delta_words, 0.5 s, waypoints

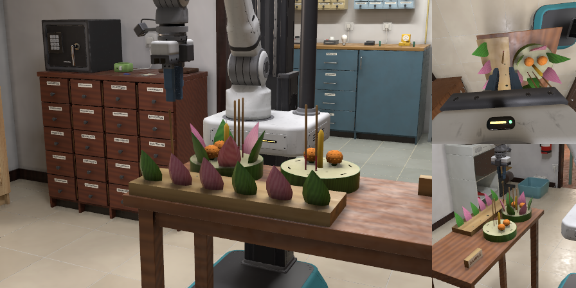R -95 177 1219, 1 100 0, 44 0 90, 22. Base. Camera 388, 0 23 97, 100 1 0

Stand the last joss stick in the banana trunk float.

R left 7 down 62 away 3 tipnear 1 tipright 1
